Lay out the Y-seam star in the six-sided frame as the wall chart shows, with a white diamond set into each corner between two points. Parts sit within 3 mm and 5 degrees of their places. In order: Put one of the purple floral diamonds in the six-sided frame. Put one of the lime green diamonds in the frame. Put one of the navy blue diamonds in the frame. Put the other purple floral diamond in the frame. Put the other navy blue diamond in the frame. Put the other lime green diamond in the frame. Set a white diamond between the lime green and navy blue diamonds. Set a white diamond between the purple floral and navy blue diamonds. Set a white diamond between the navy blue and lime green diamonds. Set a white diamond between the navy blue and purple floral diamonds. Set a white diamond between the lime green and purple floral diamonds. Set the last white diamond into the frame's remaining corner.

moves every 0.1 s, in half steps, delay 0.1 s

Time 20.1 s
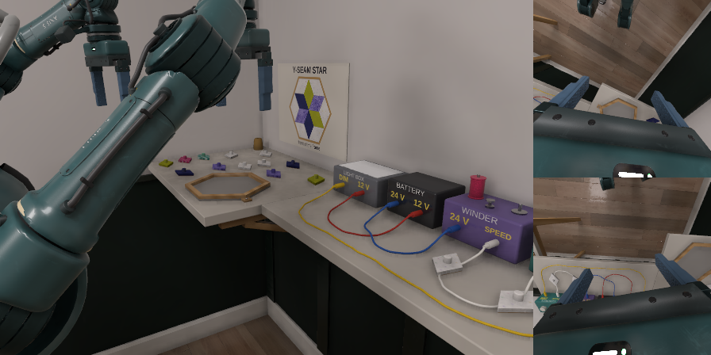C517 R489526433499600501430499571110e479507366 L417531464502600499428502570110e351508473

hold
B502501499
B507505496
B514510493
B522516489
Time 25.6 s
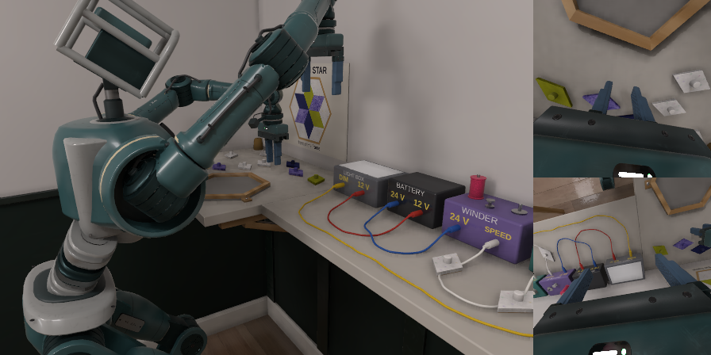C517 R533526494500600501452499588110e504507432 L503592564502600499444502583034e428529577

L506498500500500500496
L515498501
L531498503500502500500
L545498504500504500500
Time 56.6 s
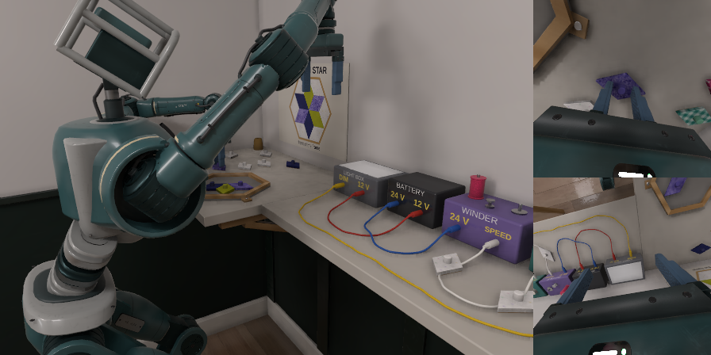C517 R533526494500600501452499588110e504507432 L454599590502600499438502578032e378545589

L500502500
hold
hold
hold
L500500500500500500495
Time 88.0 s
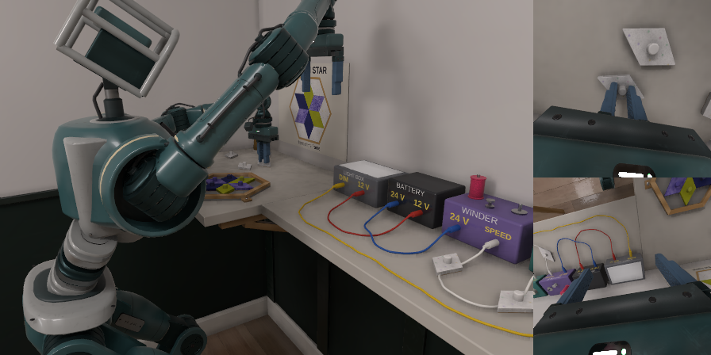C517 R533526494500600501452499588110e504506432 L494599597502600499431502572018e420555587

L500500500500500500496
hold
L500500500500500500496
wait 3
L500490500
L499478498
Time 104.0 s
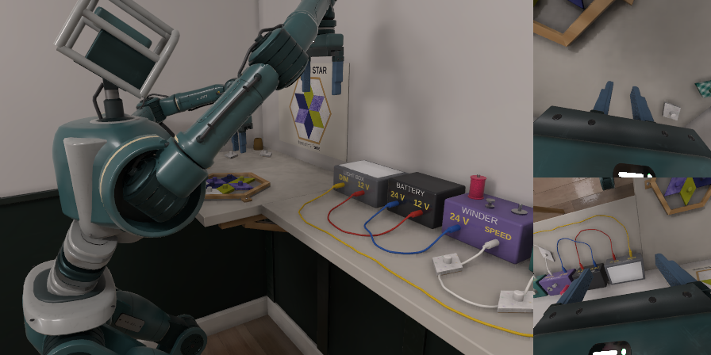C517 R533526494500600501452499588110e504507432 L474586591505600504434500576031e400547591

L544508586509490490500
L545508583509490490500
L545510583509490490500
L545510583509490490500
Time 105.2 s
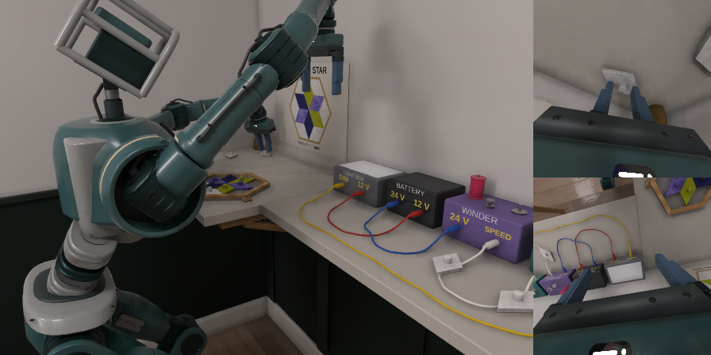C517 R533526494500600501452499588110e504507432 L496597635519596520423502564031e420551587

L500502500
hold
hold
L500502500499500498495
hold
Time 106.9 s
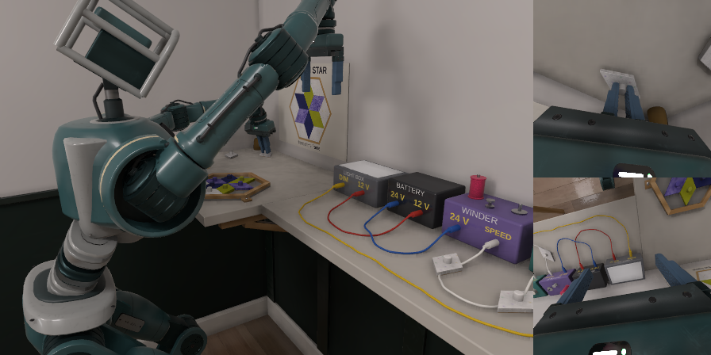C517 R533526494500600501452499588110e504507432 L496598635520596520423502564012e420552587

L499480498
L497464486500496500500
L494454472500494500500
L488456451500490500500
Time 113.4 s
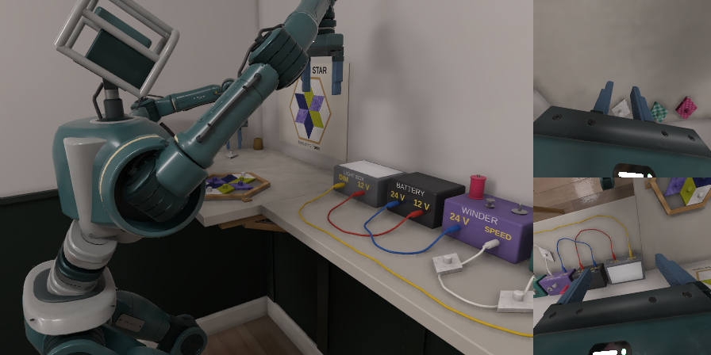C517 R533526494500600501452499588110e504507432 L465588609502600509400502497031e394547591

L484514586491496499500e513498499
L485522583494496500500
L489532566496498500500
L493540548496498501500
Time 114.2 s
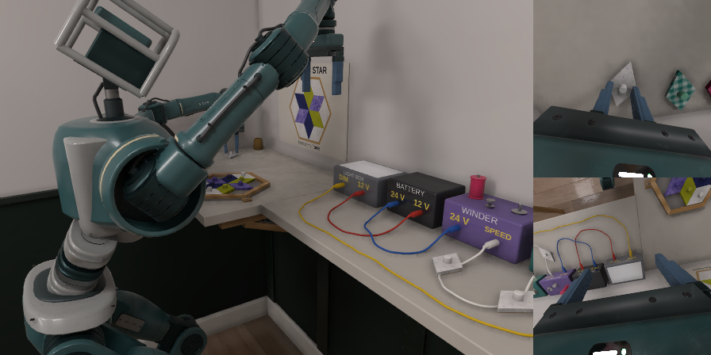C517 R533526494500600501452499588110e504506432 L460598633502600500400502493031e399550591

hold
hold
hold
L500500500500500500495
hold
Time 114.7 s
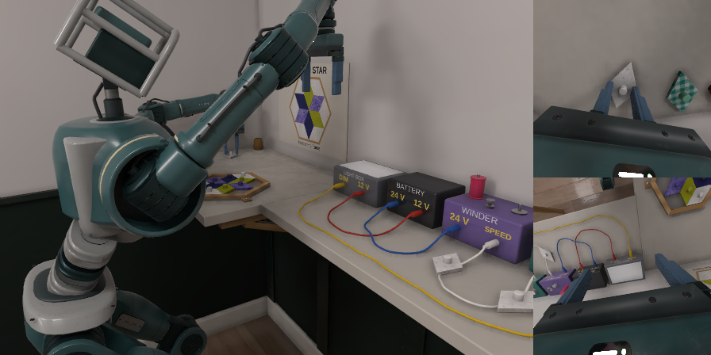C517 R533526494500600501452499588110e504506432 L460599633502600501400502493031e399550591

hold
L500500500500500500495
hold
L500500500500500500495
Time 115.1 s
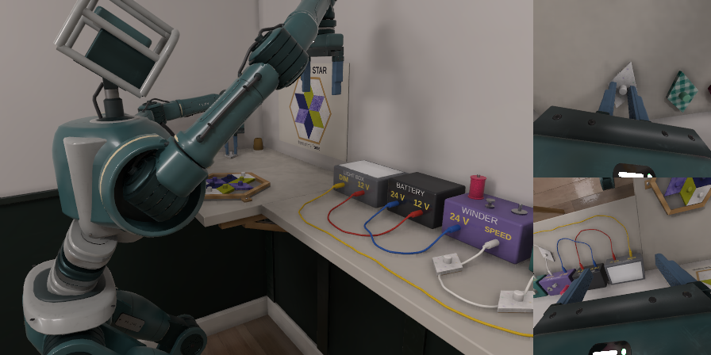C517 R533526494500600501452499588110e504506432 L460599633502600501400502493021e399550591

hold
L500500500500500500495
hold
L500500500500500500496
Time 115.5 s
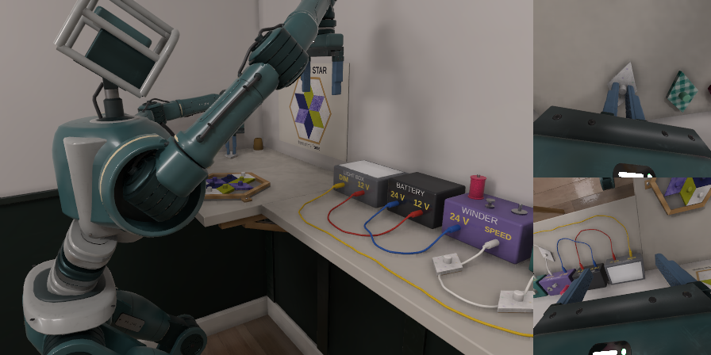C517 R533526494500600501452499588110e504506432 L460599633502600501400502493013e399550591

hold
L500500500500500500496
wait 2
L499490498
L500478496500502500500
L499460485499506498500
L499452470500512500500
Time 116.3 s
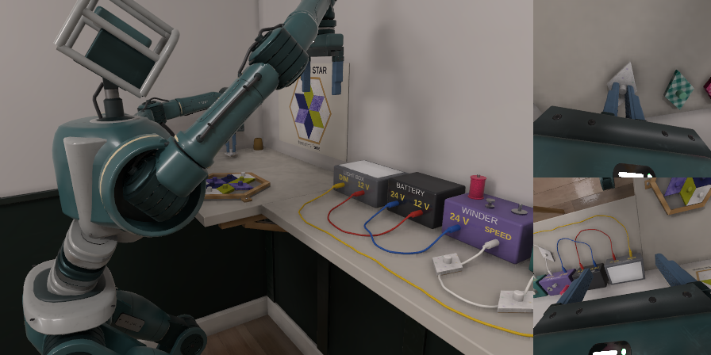C517 R533526494500600501452499588110e504506432 L460596632502600501400502494012e399550591

L496456446500520500500
L497468426500528500500
L494480417500532500500
L493490415498532501500
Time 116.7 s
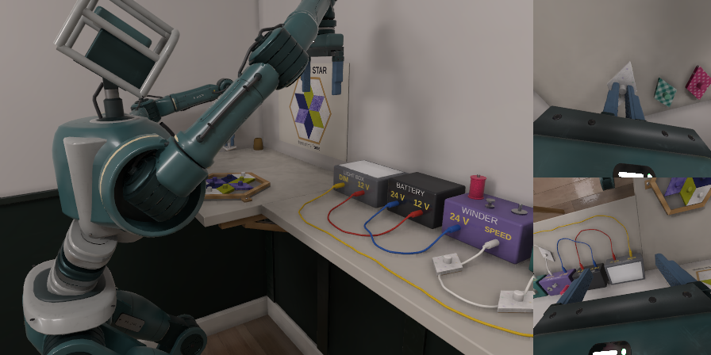C517 R533526494500600501452499588110e504506432 L460588620502600501401502511012e394548591

L493494415498532501500
L494496417498534501500
L496496416498534501500e482498498
L495496419498532501500e489494498
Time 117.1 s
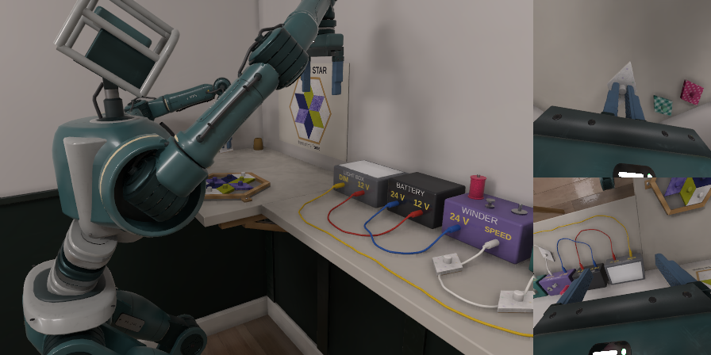C517 R533526494500600501452499588110e504506432 L459586602502600501406502535012e388549591

L494498417498532501500e493494498
L496500416498534501500
L496502416498532501500
L496502416498532501500
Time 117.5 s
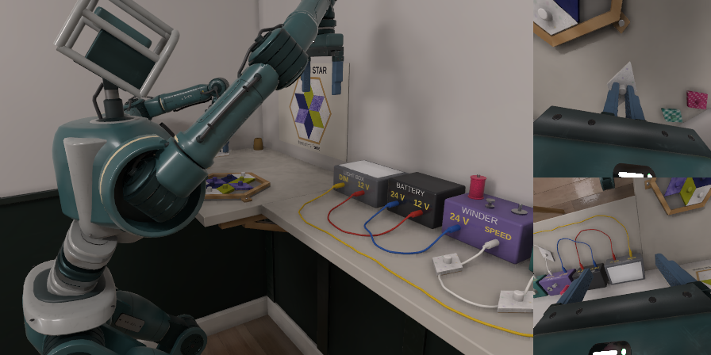C517 R533526494500600501452499588110e504507432 L459586585502600500417502556012e386548591

L495502419498532501500
L494504417498534501500
L494508417500532500500
L495514420500532500500
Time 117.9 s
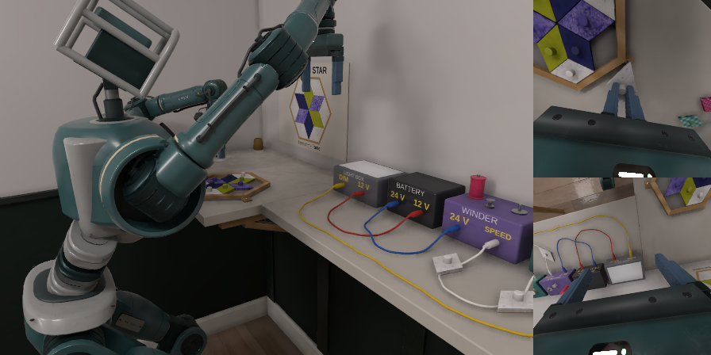C517 R533526494500600501452499588110e504507432 L458587567502600499433502574012e389547591

L497522430498528501500
L497530443498522501500
L498530467497512499500e508498499
L499526487
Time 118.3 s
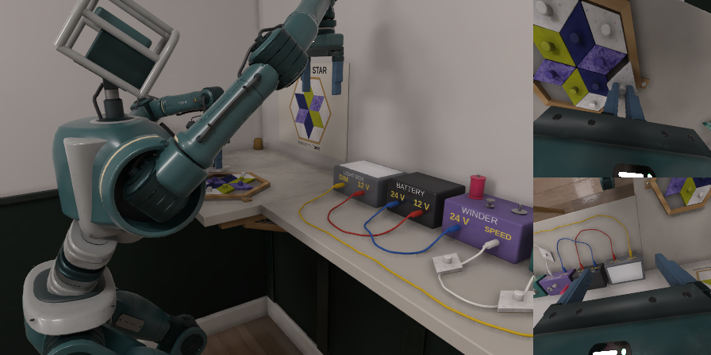C517 R533526494500600501452499588110e504507432 L458592553501600499448502585012e394547591

L499514498500500500500
L500508500
hold
hold
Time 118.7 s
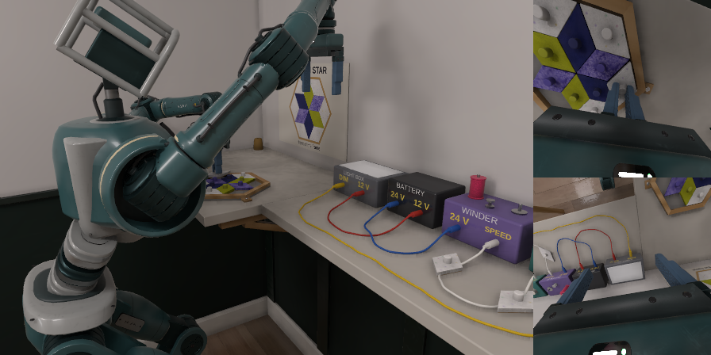C517 R533526494500600501452499588110e504506432 L458595552501600499448502586012e394547591

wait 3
L500502500
L500506500
L498510501
L498512501
L500510500
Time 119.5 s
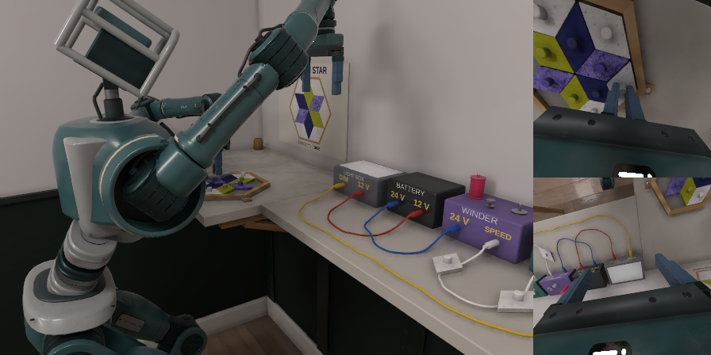C517 R533526494500600501452499588110e504506432 L458596552501600499448502586012e394547591

L500508500
hold
L500502500
hold
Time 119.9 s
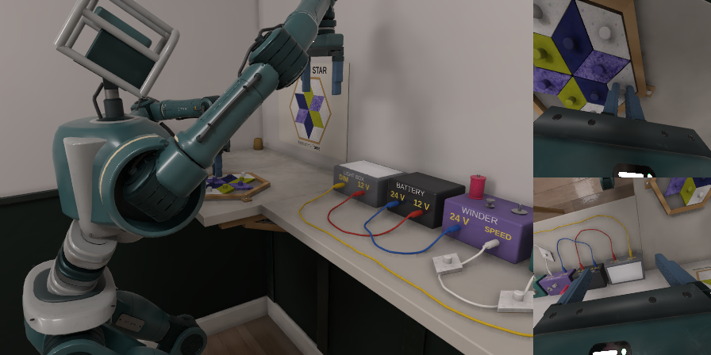C517 R533526494500600501452499588110e504506432 L458598552501600499448502586012e394548591

hold
hold
L500500500500500500515
L500500500500500500514
hold
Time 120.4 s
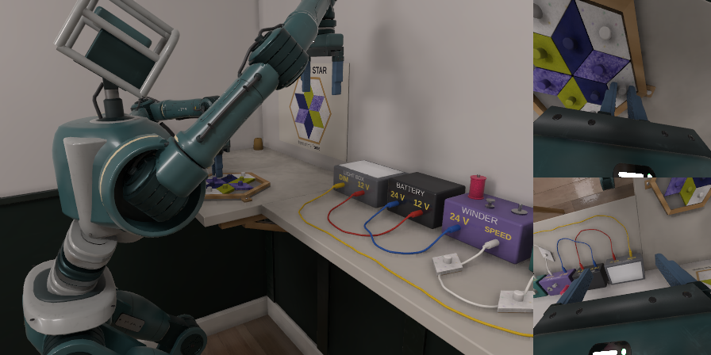C517 R533526494500600501452499588110e504506432 L458598552501600499448502586023e394548591

hold
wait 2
L500492500
L500480500
L501460502
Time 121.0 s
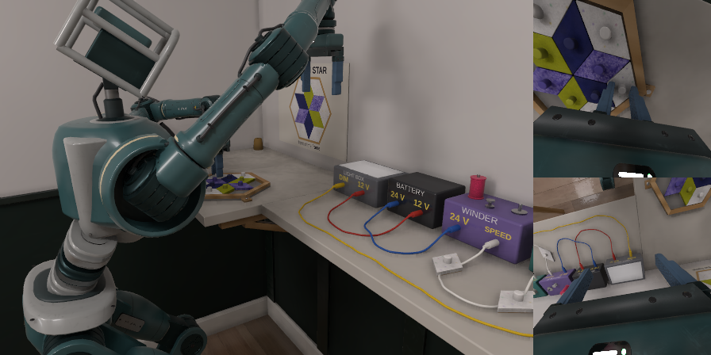C517 R533526494500600501452499588110e504506432 L458596552501600499448502586026e394548591

L502444510
L505440535500496500500
L506450560500492500500
L506466577500488500500
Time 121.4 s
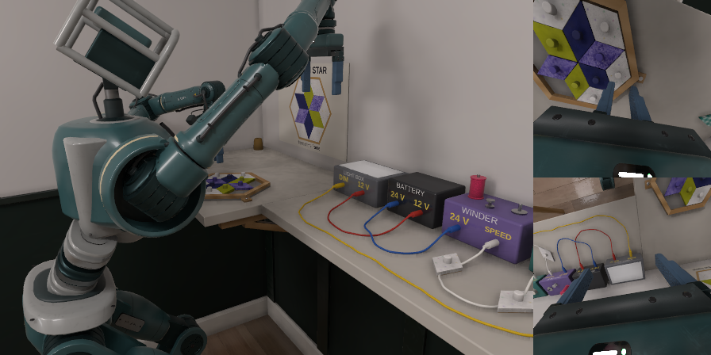C517 R533526494500600501452499588110e504506432 L458585557502600498447502585026e394545591

L507476585500488500500
L508484587500488500500
L508488587502488499500
L508490589502488499500e491498499
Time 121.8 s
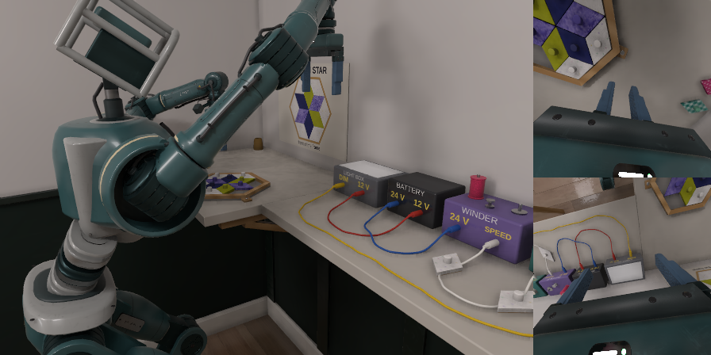C517 R533526494500600501452499588110e504506432 L459580575502600498439503580026e390546591

L508492587502488499500e497494499
L507492579500488500500
L505494569501490502500
L503496548503494501500
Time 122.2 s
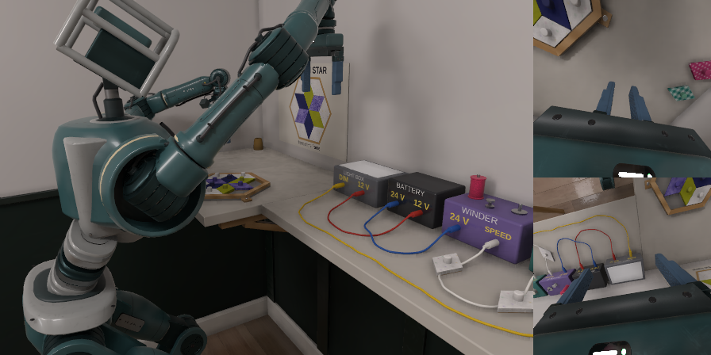C517 R533526494500600501452499588110e504506432 L460579593502600498433503574026e389546591

L503498529502496499500
L501498513
hold
hold
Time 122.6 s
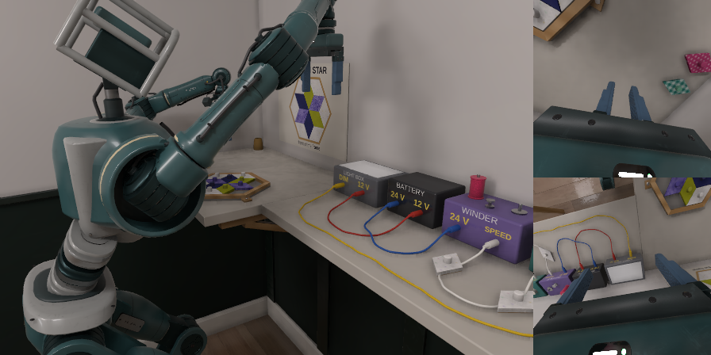C517 R533526494500600501452499588110e504506432 L460578598502600498431503572026e390546591

R503504492500502500500
R508512482500504500500
R519522465500510500500e508496459
R528530451500514500500e508500443
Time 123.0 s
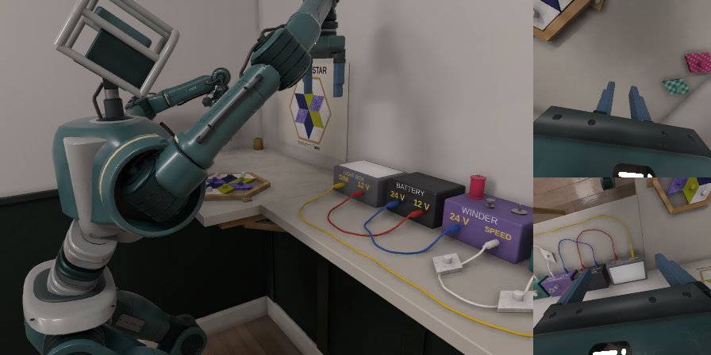C517 R534528491500600501454499589110e505507430 L460578598502600499431502572026e390546591

R534536438500516500500e517508432
R537542430500518500460e520516428
R540544427500520500460
R540542427500520500460
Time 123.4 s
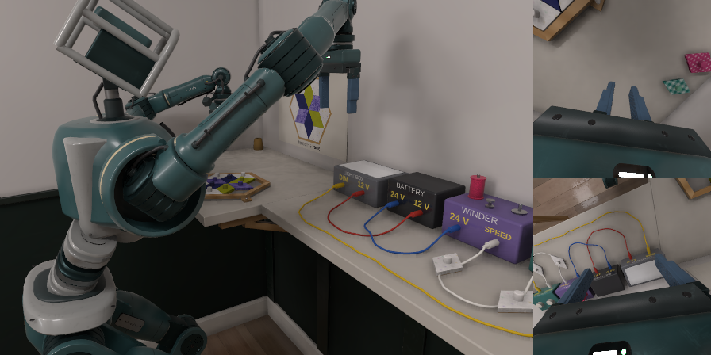C517 R542536477500600501466499594104e508508416 L461578598502600499431502572026e390546591

R540544427500520500460
R540546427500520500460
R540546427500520500460e506524442
R541544429500520500460e503522447
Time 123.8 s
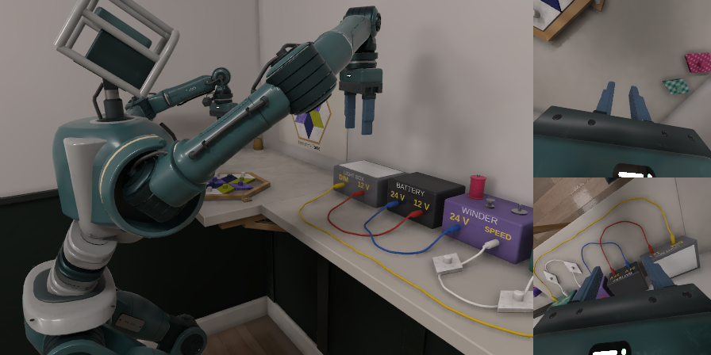C517 R551546462500600501480499598068e512514402 L461578598502600499431502572026e390546591

R541544429500520500467e502526450
R540546427498520501500e501528452
R540546425500520500500
R540546425500520500500
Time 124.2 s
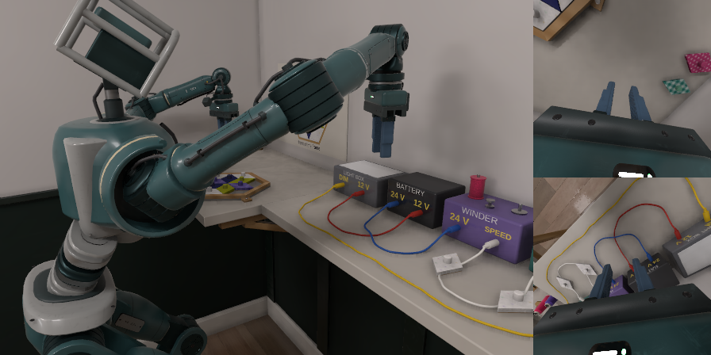C517 R559555446500600501495499600032e512519391 L461578598502600499431502572026e390546591

R540548427500520500500
R541548429500520500500
R539548429500520500500
R539550427500520500500e496524472
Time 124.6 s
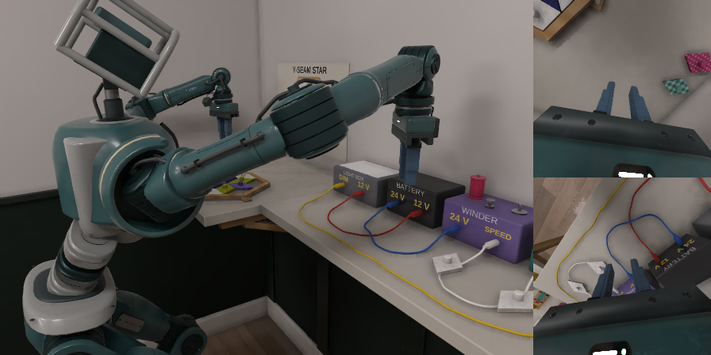C517 R568566430500600502510498600030e512526382 L461578598502600499431502572026e390546591

R537552428497520499500
R536554433499518498500
R532562438500516500500
R527570449500514500500
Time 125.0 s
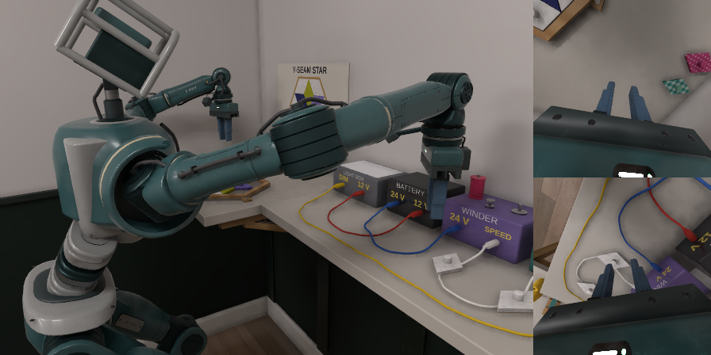C517 R576577415500600501524498597030e512532376 L460578598502600499431502572026e390546591

R519572467499510498500
R511568483
R504550494
R500532500500500500500
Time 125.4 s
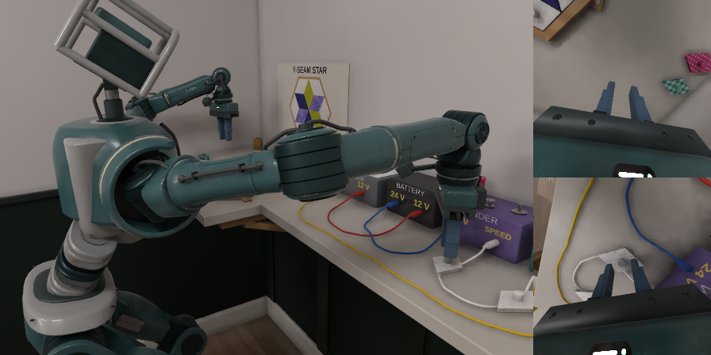C517 R580592409501600501529499596030e512539373 L461578598502600499431502572026e390546591

R501516502
hold
R500502500
hold
hold
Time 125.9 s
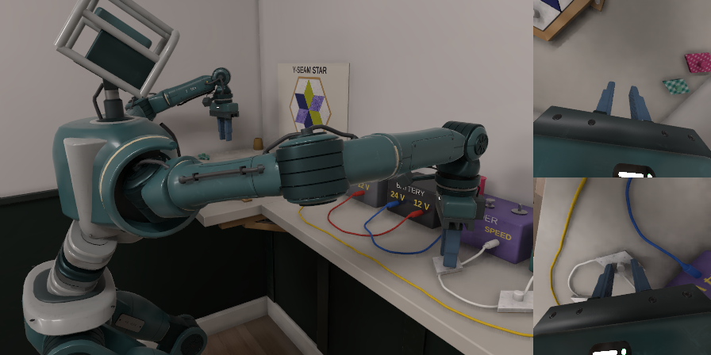C517 R580595409501600501529499596030e513540373 L460578598502600499431502572026e390546591

hold
R498500501500500500495
R497500499
R497500499500500500495
R499500498500500500495
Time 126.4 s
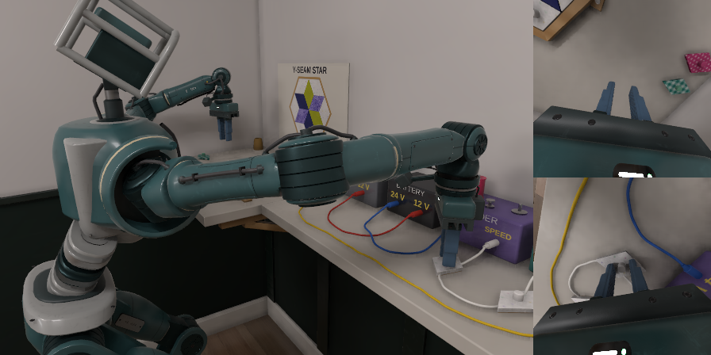C517 R579595409501600501529499596023e513540373 L460578598502600499431502572026e390546591

R500500500500500500495
R500500500500500500495
R500500500500500500495
R500500500500500500495
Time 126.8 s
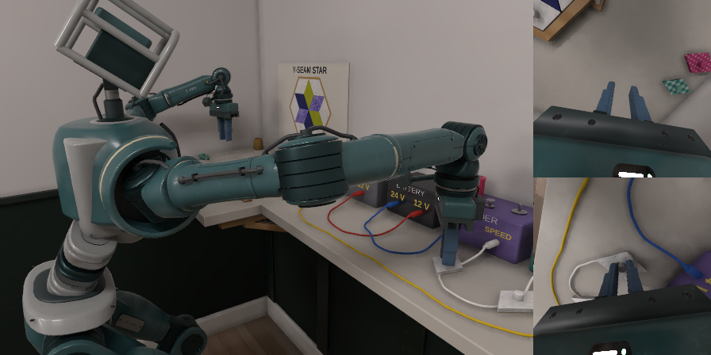C517 R579595409501600501529499596013e512540373 L461578598502600499431502572026e390546591

R500500500500500500496
hold
R500500500500500500496
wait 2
R498498501
R496496501
R494494502
R494492502
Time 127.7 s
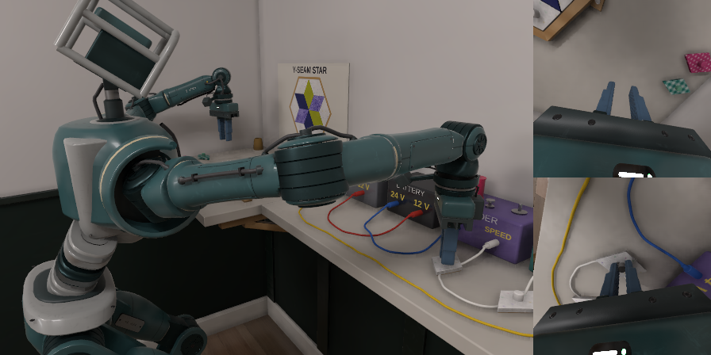C517 R579595409501600501529499596013e512540372 L461578598502600499431502572026e390546591

R494492502
R494492502
R493494503
R493494503
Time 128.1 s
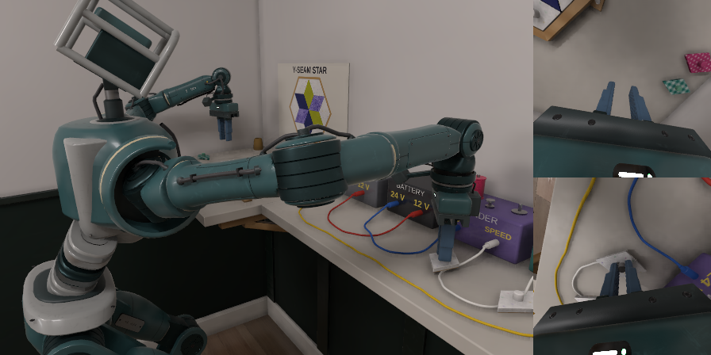C517 R578593410501600501529499596013e512540372 L461578598502600499431502572026e390546591

R494492502
R494492502
hold
hold
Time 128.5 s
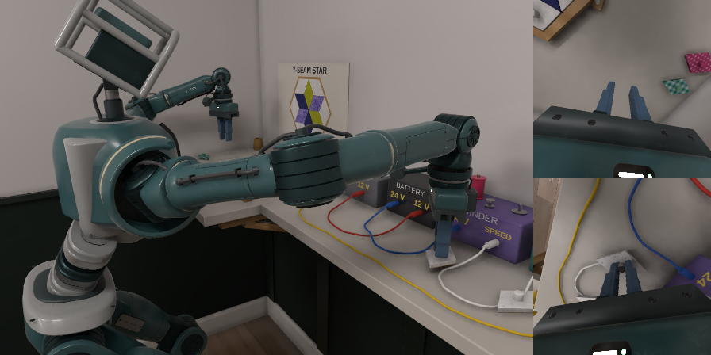C517 R576592410501600501529499596013e511540371 L461578598502600499431502572026e390546591

hold
R500490500
R497478503
R489464515500498500500
R478456532498494501500
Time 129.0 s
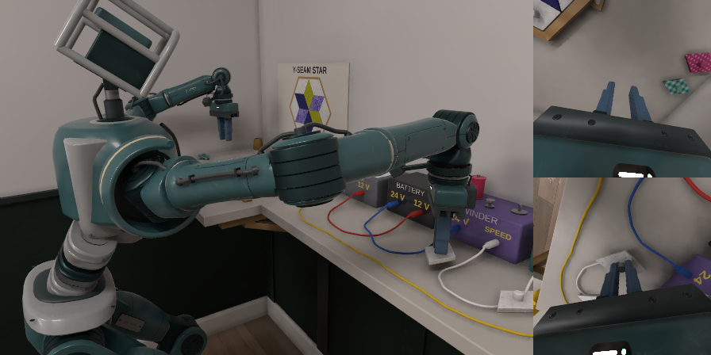C517 R576589410501600501529498596013e511539371 L461578598502600499431502572026e390546591

R466460552500490500500
R457470566500488500500
R449482573501488502500
R446488578501488502500
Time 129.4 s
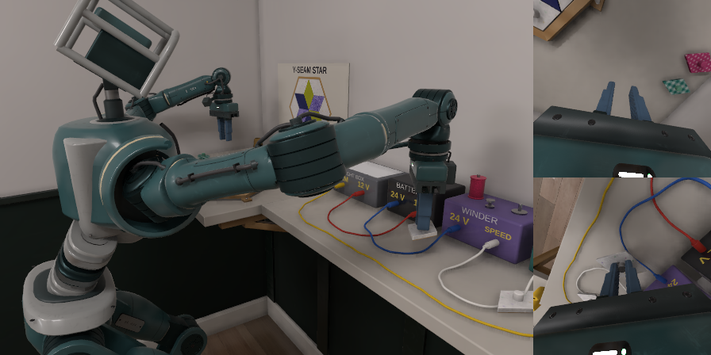C517 R569582420501600501523499597013e511536372 L460578598502600499431502572026e390546591

R448492576500488500500
R447494574500486500500
R446496576501486502500e509478529
R448496576501486502500
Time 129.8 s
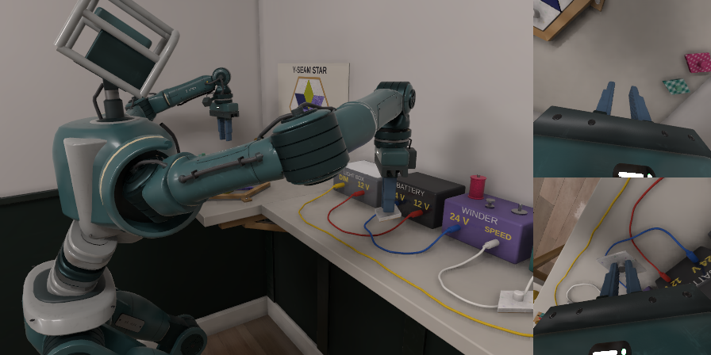C517 R557579436501600501514499599013e512533377 L461578598502600499431502572026e390546591

R446496578500486500500
R446498576500488500500
R446500576503488501500
R446500576503486501500e510478550
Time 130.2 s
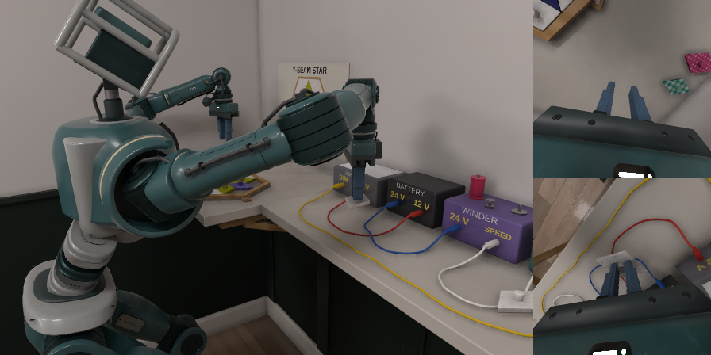C517 R546579453501600500504500600013e515529385 L460578598502600499431502572026e390546591

R446498576500486500500e508474555
R446498578500486500500e508476559
R448500578501486502500
R449500573500488500500
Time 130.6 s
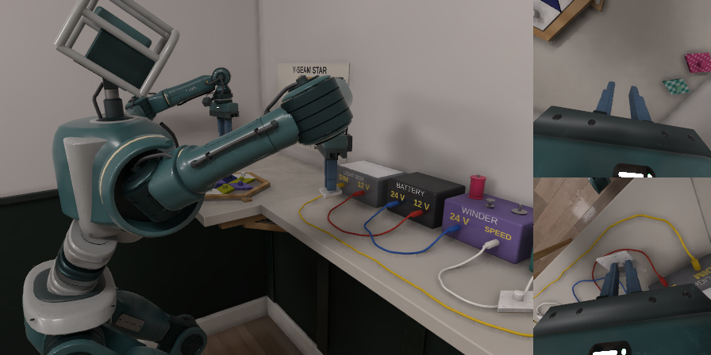C517 R534579469500600501494499600013e517524397 L460578598502600499431502572026e390546591

R448500576502488499500
R446502578502486499500e499486571
R448502578501486502500e494486575
R448502578501486502500
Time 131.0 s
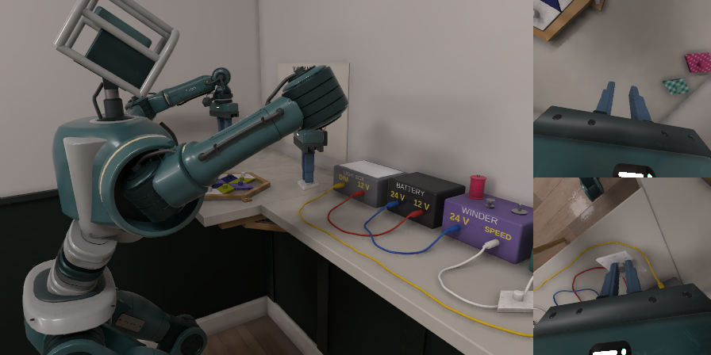C517 R523579486500600501485499599013e517521411 L460578598502600499431502572026e390546591

R448502578500488500500
R448504576502488499500
R448504576502486499500
R448504576500486500500e478498577
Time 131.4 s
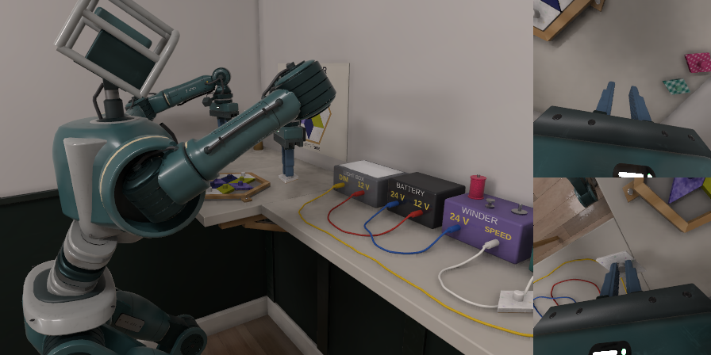C517 R511579502500600501475499597013e515520428 L461578598502600499431502572026e390546591

R446506576500486500500e472498579
R446508576502488499500e470504578
R448512576502488499500e469512576
R449518573500488500500e467518575
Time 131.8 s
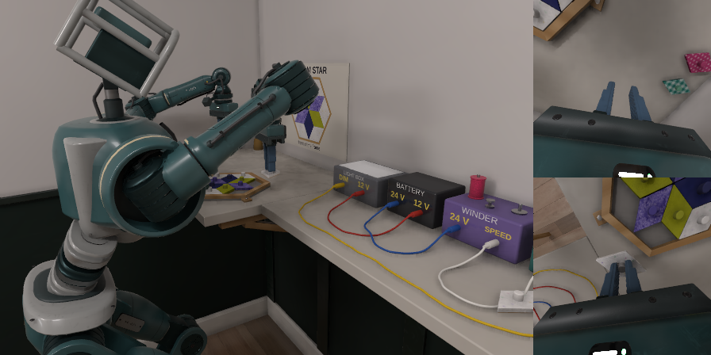C517 R500581518500600501466499594013e510520445 L460578598502600499431502572026e390546591

R455528562501488502500e472520562
R466536545503492501500e481522546
R483534524502496499500
R495526508
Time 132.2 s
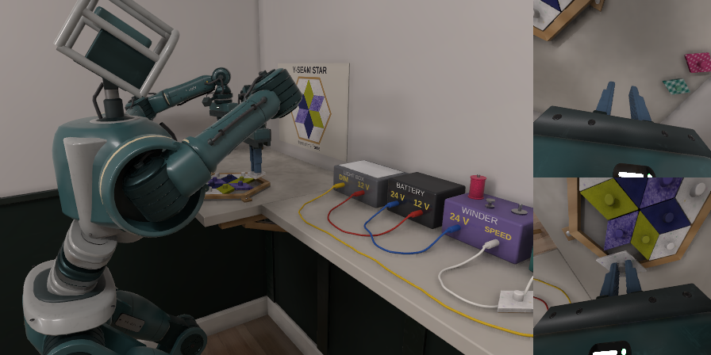C517 R490586531499600501458499591013e503524458 L460578598502600499431502572026e390546591

R499516503
hold
hold
hold
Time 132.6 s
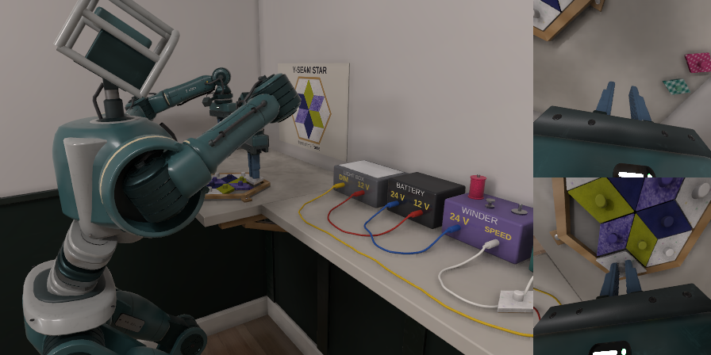C517 R489590533500600501458499591013e503526460 L461578598502600499431502572026e390546591

R502500499
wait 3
R499502498
R499506498
R500512500
R498516501
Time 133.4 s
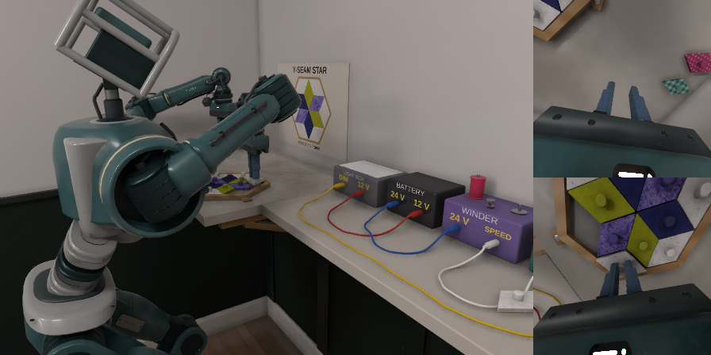C517 R489591532500600501458499591013e503526460 L461578598502600499431502572026e390546591

R498514501
R498508501
R501504502
hold
